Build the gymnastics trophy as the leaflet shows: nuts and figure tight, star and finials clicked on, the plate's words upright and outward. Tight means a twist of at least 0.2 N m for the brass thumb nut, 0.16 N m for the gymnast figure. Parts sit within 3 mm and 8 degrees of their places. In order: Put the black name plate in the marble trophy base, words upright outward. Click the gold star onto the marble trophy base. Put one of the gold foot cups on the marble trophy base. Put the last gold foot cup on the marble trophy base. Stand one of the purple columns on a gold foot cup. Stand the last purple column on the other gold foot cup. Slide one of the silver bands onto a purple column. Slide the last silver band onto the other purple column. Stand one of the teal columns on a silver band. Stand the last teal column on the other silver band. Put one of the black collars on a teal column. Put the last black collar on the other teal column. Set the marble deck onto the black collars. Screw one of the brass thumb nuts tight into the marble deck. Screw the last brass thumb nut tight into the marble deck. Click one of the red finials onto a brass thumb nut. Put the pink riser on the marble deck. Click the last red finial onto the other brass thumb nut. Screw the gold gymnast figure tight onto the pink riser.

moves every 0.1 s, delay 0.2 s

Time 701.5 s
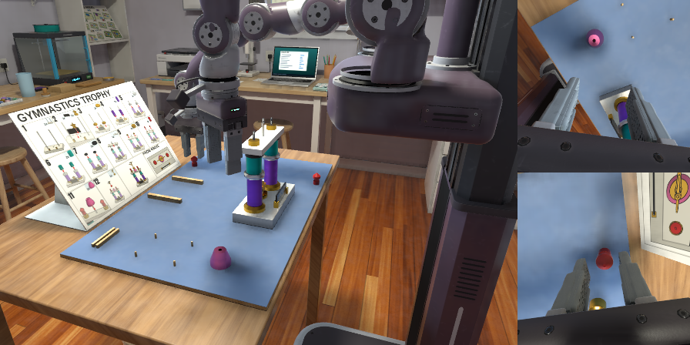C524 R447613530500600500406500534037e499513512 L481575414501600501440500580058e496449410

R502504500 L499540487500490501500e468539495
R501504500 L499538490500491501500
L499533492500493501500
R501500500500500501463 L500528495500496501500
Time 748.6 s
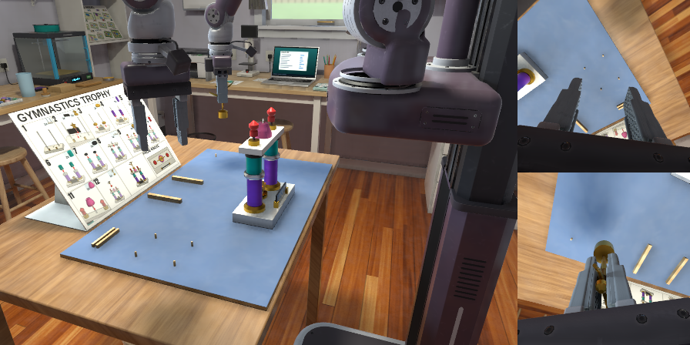C524 R472567527499600500515501401013e516457510 L459557400500600500410500457053e498442398

R509475482499519500500
R509478481499519500500
R508481481500519500500
R508486480500519499500
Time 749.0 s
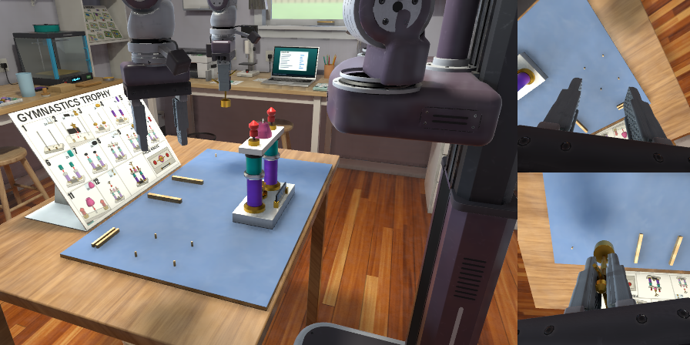C524 R475556519499600501487500401013e521449504 L459557400500600500410500457053e498442398

R509491479499519499500 L501499500
R509494479499519500500
R509494480499519500500
R510494480500519500500
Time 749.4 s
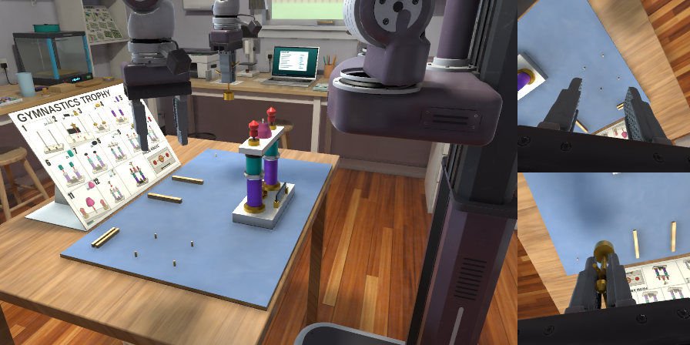C524 R478550511500600501459501409013e526443498 L459557400500600500410500457053e498442399

R509494479500519500500
R508495479499519500500
R508495479499519500500
R508495480500519500500
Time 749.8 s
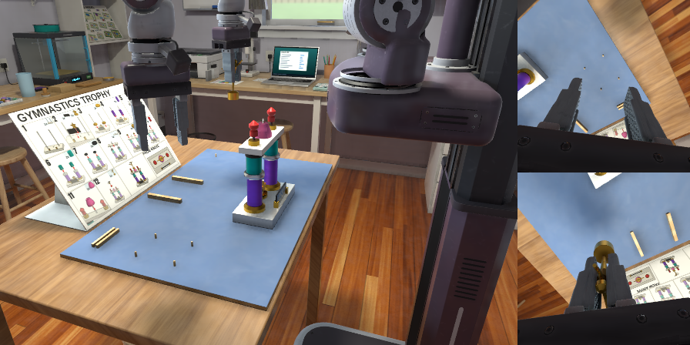C524 R482548502500600501435501424013e529440494 L459557400500600500410500457053e498442399

R508495480500519500500
R508495480499519500500
R509495480499519500500
R510495480499519500500
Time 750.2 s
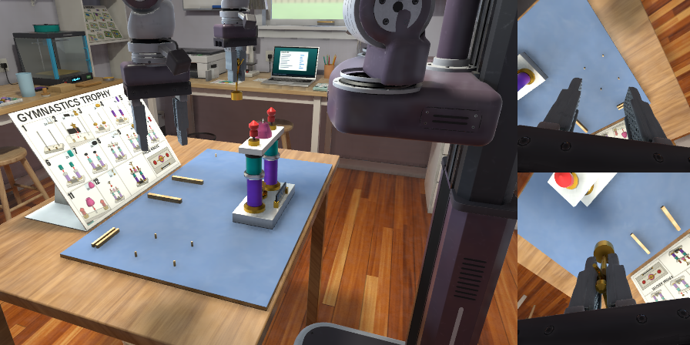C524 R484547493500600501417500445013e532438489 L459557400500600500410500457053e498442399

R509494480500519500500
R509495480500519500500
R509495481500519500500
R509496481499519500500
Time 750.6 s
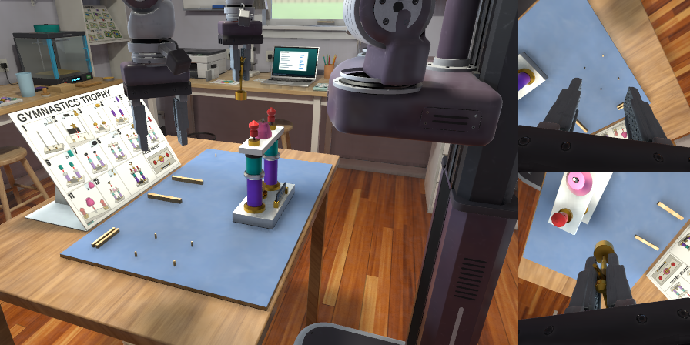C524 R487545486500600500406500467013e535436485 L459557400500600500410500457053e498442399

R509497482499519500500
R510498483499519500500
R511499485500519500500
R511500486500519500500
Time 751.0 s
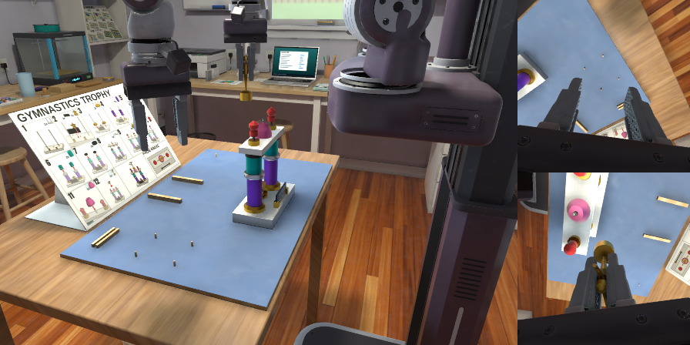C524 R491543476500600501400500498013e538435482 L459557400500600500410500457053e498442399

R512500486499518500500
R512500487499518500500
R512501487500519500500
R511502488500519500500
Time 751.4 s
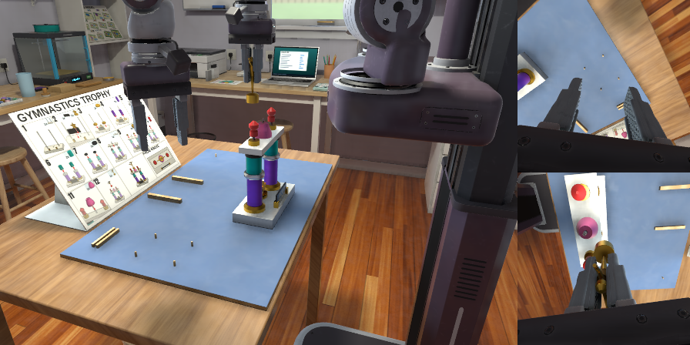C524 R495543471500600501403500522013e541434479 L459557400500600500410500457053e498442399

R509503490500518500500
R507506494499516500500e496499496 Le501500500
R506508497499513500500
R504508499500510500500
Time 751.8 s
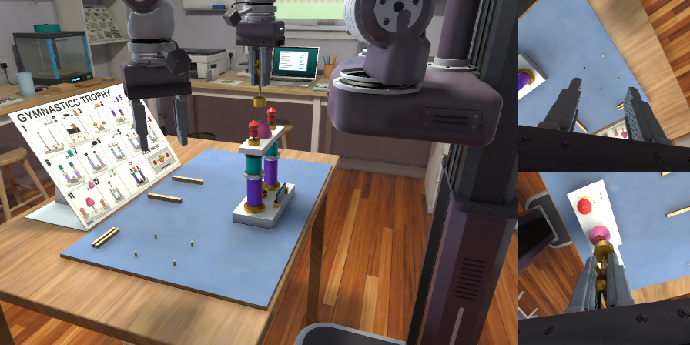C524 R499544465500600501414500551013e542434477 L459557400500600500410500457053e498442399

R503506500500507501500
R502505501
R502504501
R501503501
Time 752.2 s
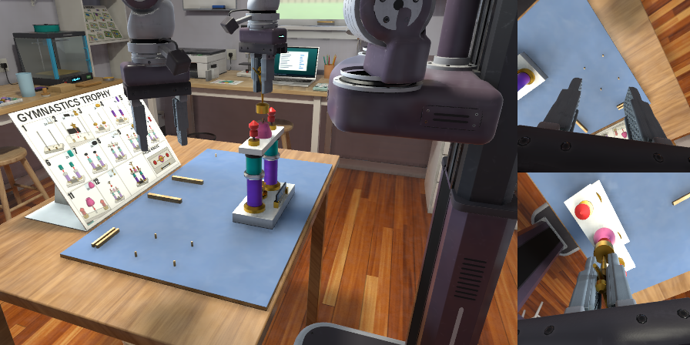C524 R500548464500600500423500564013e540434476 L458557400500600500410500457053e498442399

R501501501500500500500
R501500501
hold
R502500500
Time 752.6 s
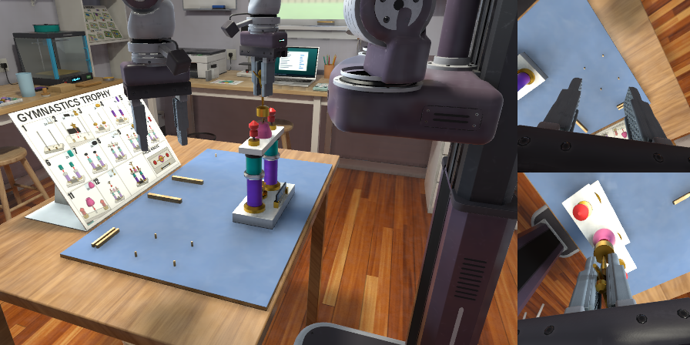C524 R500549464500600500423500564013e539435475 L459557400500600500410500457053e498442399

hold
hold
R501499501
hold
hold
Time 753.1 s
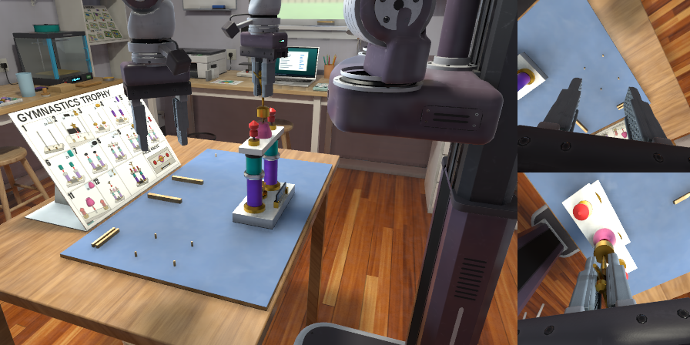C524 R501550464500600500423500564013e539435475 L459557400500600500410500457053e498442399

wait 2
R501501500
R501502500
R502502500
R502502501
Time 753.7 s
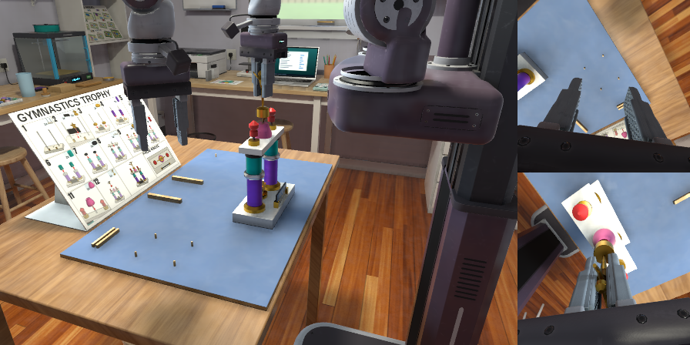C524 R500550464500600500423500564013e538435475 L459557400500600500410500457053e498442399

R502502501
R501502501
R501502500
hold
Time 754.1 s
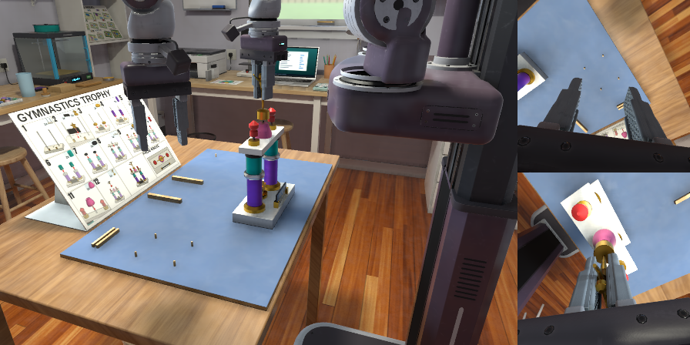C524 R501551464500600500423500564013e538436475 L459557400500600500410500457053e498442399

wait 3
R501500501
hold
R501501501
hold
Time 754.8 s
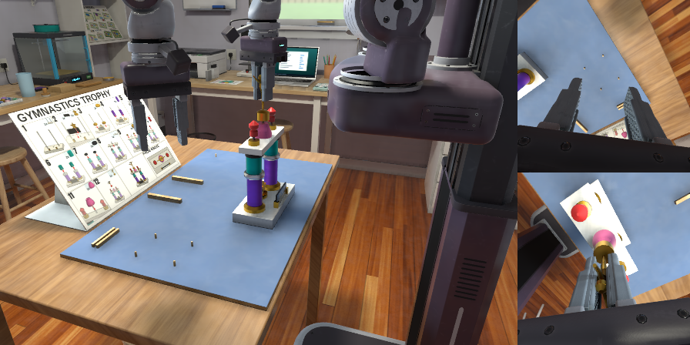C524 R501552464500600500423500564013e537436475 L459557400500600500410500457053e498442399

R502501500
R502501500
R501501501
R501500501
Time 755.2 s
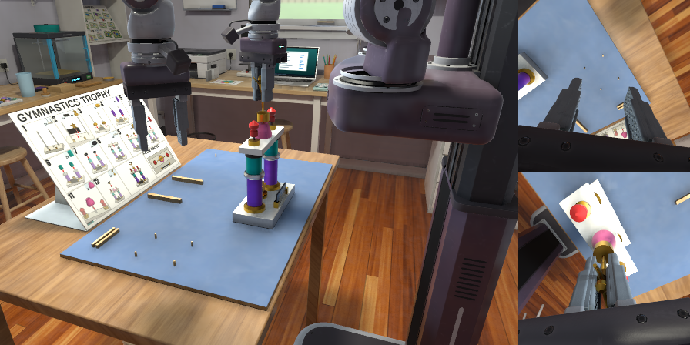C524 R500553464500600500423500564013e536436475 L459557400500600500410500457053e498442399

hold
hold
hold
hold
hold
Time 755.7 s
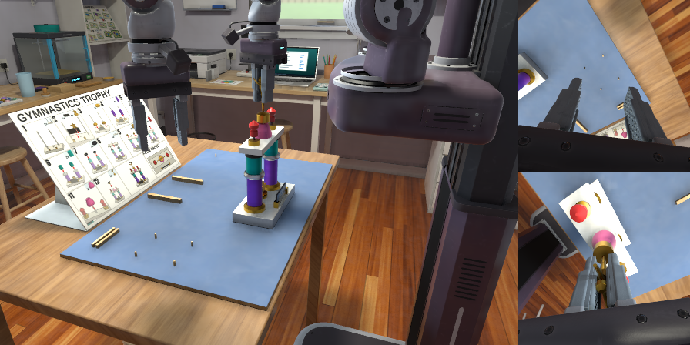C524 R501553464500600500423500564013e536437475 L459557400500600500410500457053e498442399

R501500501
hold
hold
R502501501
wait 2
R502501500500505500500
R502501500500511500500
R502501501500517500500
R502501501500520500500
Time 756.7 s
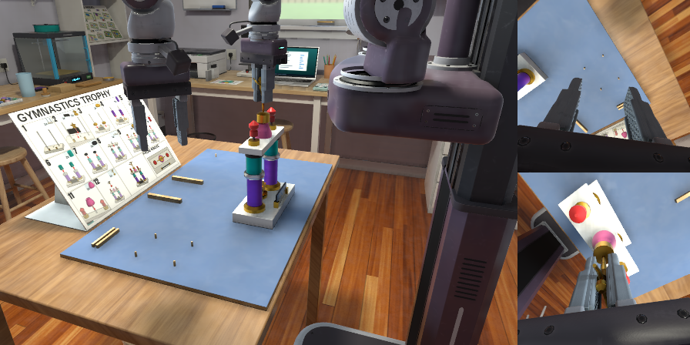C524 R501553464500600500425500566013e536437475 L459557400500600500410500457053e498442399

R502501501500519500500
R502501501500514499540
R502501501500508499540
R501500501500503500540
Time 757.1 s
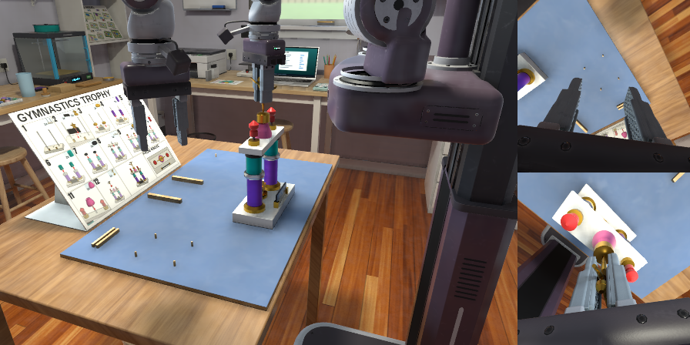C524 R501553464499600500444500583013e536437475 L459557400500600500410500457053e498442399

R501499500500501501540
R502499500500500500537
hold
R501500501500498500500
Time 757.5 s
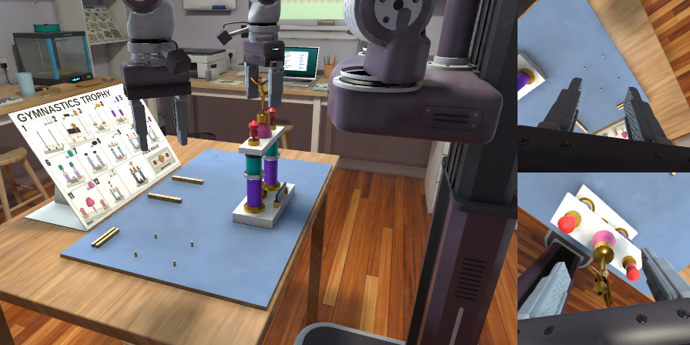C524 R501554464500600500450500587094e536437475 L459557400500600500410500457053e498442399

R500499501500489501500
R501499501500477500500
R502499500500463500500
R501499500500453500500
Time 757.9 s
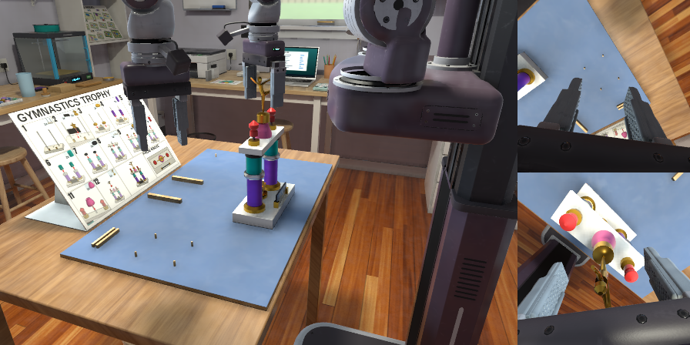C524 R501554464500600500445500583094e536437475 L458557400500600500410500457053e498442399

R501499500500448500500
R501499501500447500500
R501499501500446500500
R501500500500446500500
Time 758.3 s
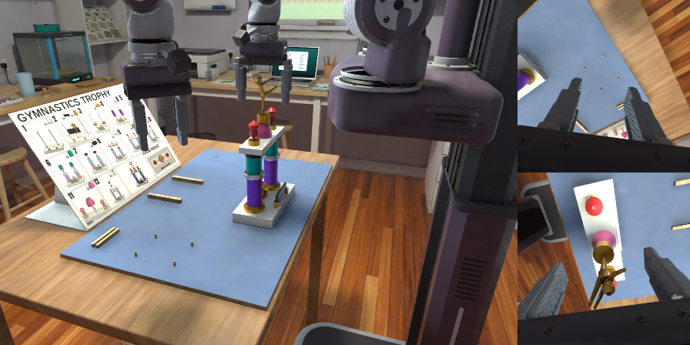C524 R501553464500600500406500534094e536437475 L459557400500600500410500457053e498442399

R502500500500447500500
R502499500500447500500
R501498500500447500500
R501499501500446500500
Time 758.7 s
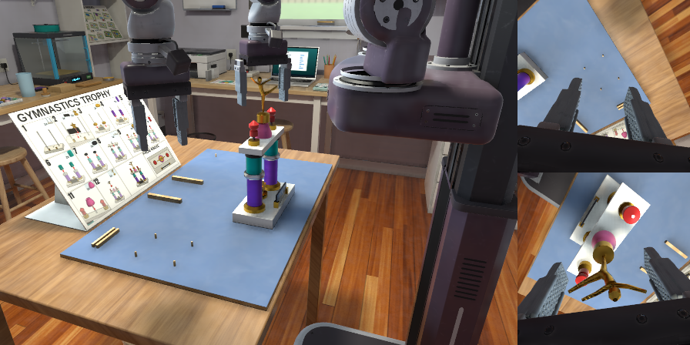C524 R501554464500600500409500458094e536437475 L459557400500600500410500457053e498442399

R501499501500446499500
R501499501500447499500
R501499500500447500500
R502499500500448500500
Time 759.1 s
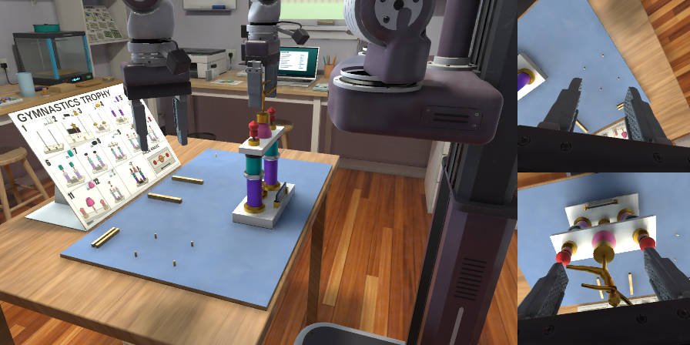C524 R501553464500600500476500403094e536437475 L459557400500600500410500457053e498442399

R502499500500457500500
R501499501500469500500
R501500501500484500500
hold
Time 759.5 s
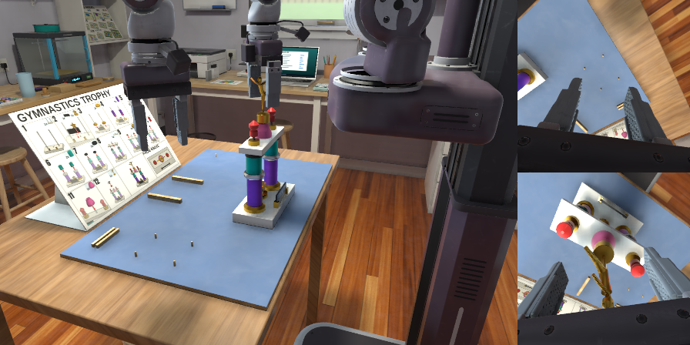C524 R501553464500600500542500409094e536437475 L459557400500600500410500457053e498442399

hold
hold
R501499500500500500460
R501499501500500500460
R501499501500500501460
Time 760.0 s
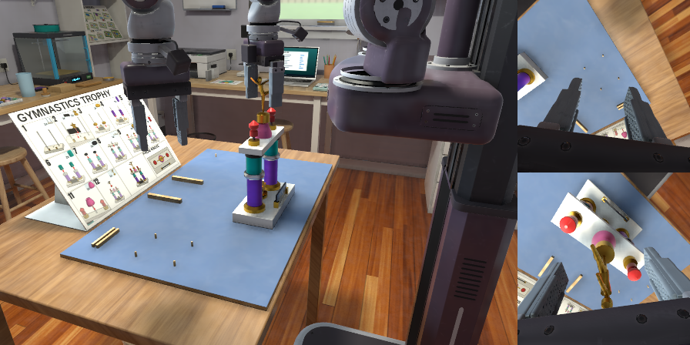C524 R501553464500600500550500413094e536437475 L459557400500600500410500457053e498442399

R502499501500500501460
R502499500500500500460
R502499500500500500479
R501499501
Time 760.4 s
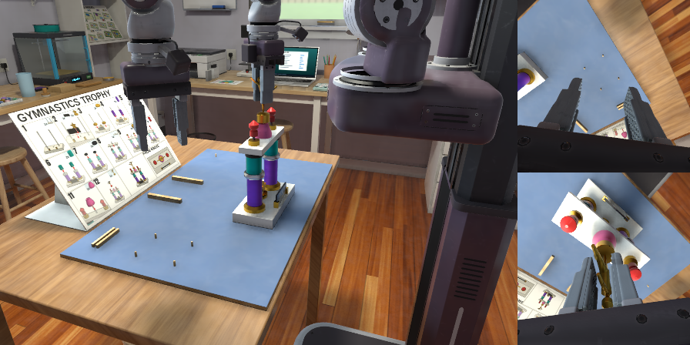C524 R501553465500600500550500414021e536437475 L458557400500600500410500457053e498442399

hold
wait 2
R501500501500506500500
R501500501500516500500
R501500501500530500500
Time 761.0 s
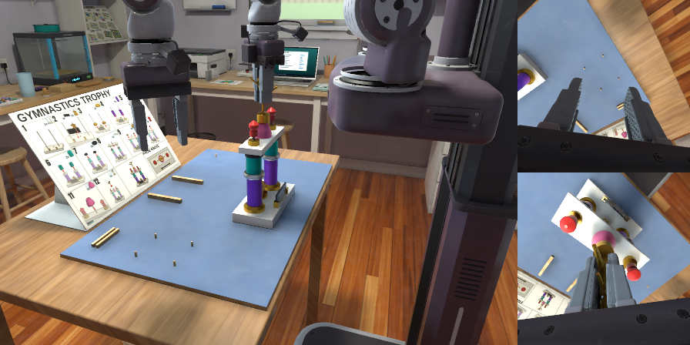C524 R501553464500600500550500413013e536437475 L459557400500600500410500457053e498442399

R501500500500543500500
R501500500500551500500
R501500501499553500500
R501501501499553501500
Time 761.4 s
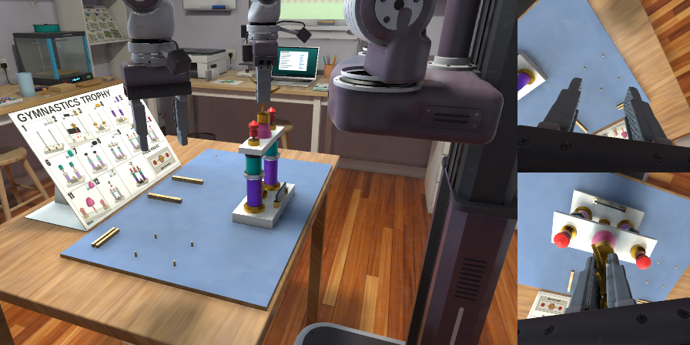C524 R501553464500600501502501400013e536437475 L459557400500600500410500457053e498442399

R501501500500554501500
R502500501500554500500
R502500501499554500500
R502500500500553500500
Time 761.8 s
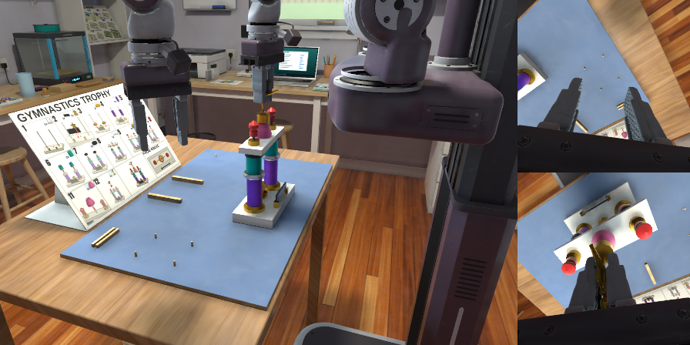C524 R500553464500600501438500421013e536437475 L459557400500600500410500457053e498442399

R502500500500553500500
R502500500500554501500
R502500500500554501500
R502501500500554501500
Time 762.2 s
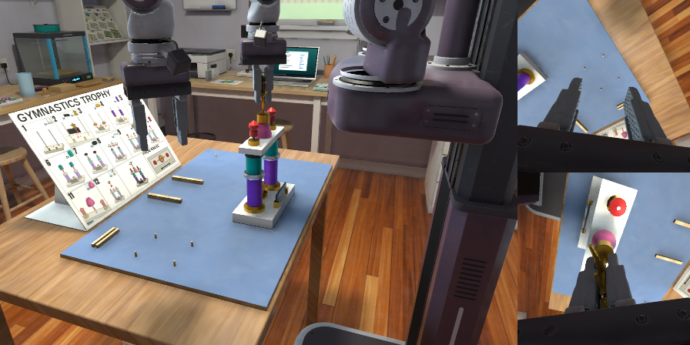C524 R500553464500600500401500487013e536437475 L459557400500600500410500457053e498442399

R502501499500553501500
R502501499500548501500
R501501499500537500500
R501501499500524500500
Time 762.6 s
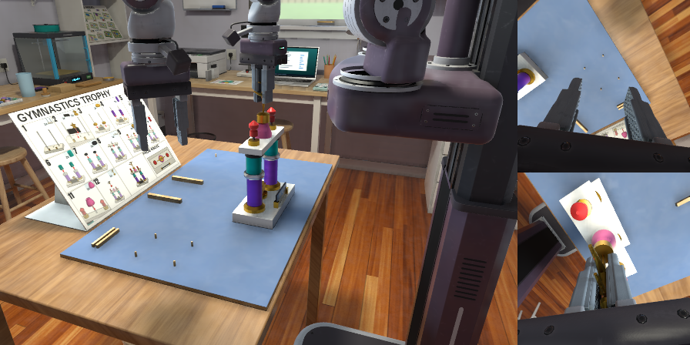C524 R501553465500600500421500561013e537437475 L459557400500600500410500457053e498442399

hold
hold
hold
R501501499500500501540
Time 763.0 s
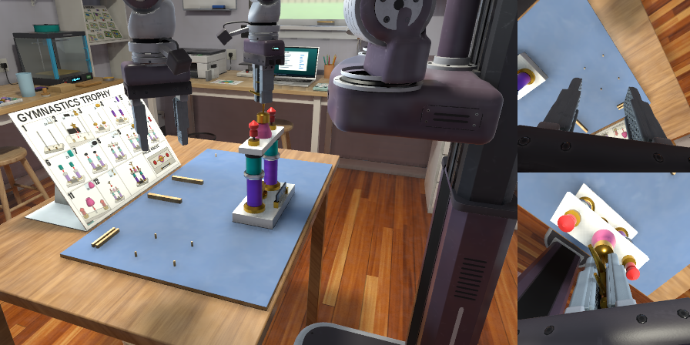C524 R501553465500600500450500586013e537437475 L459557400500600500410500457053e498442399

R501501499500500501540
R501500500500500500540
R502499501500500500540
R502499501500500500524
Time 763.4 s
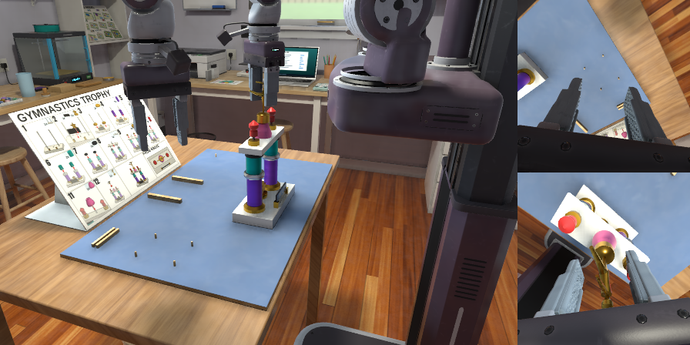C524 R501554464500600500450500587067e536437475 L459557400500600500410500457053e498442399

hold
R501499500500494500500
R501499500500483500500
R501499500500470500500
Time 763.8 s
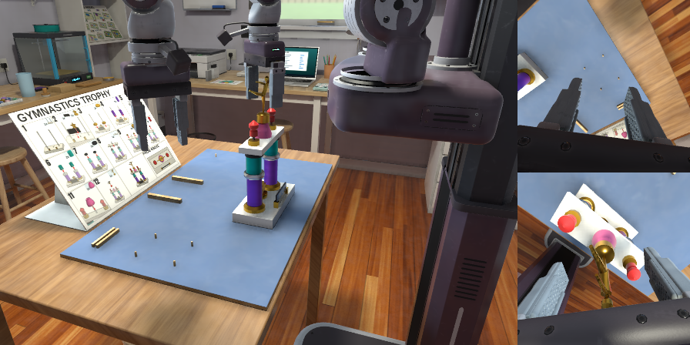C524 R501554464500600500450500587094e536437475 L459557400500600500410500457053e498442398

R501499501500457500500
R501499501500450500500
R501500500500447500500
R501500500500446500500
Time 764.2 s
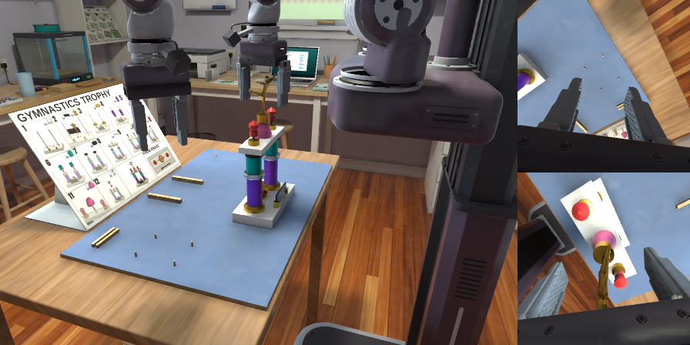C524 R501554464500600500414500552094e536437475 L458557400500600500410500457053e498442399

R502499501500446500500
R502499501500447500500
R502499501499447500500
R501499500499447500500
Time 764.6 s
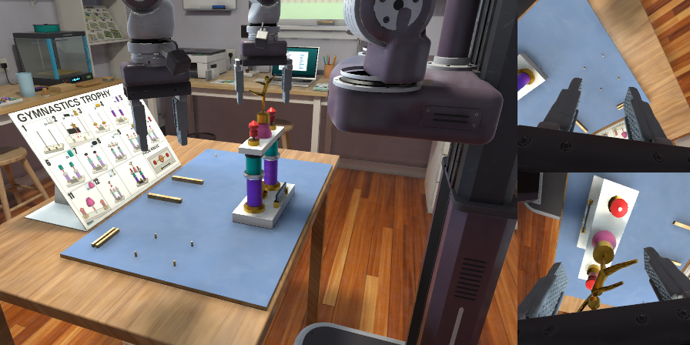C524 R501554464500600501403500476094e536438475 L458557400500600500410500457053e498442399

R501499500500447500500
R501499500500446500500
R501499500500446500500
R501499501500447500500
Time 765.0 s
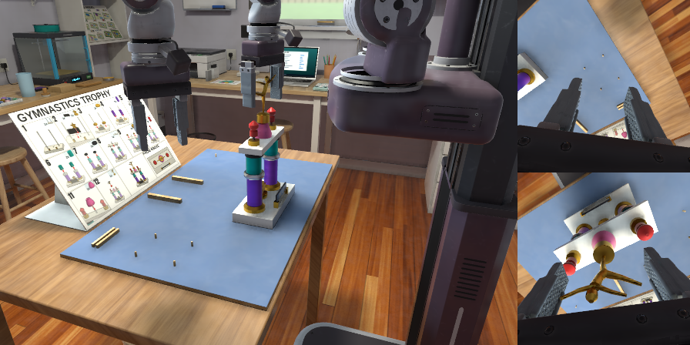C524 R501554464500600500448500414094e537437475 L459557400500600500410500457053e498442399

R502499501500447500500
R502499501500452500500
R502500500501463500500
R501500500501477500500
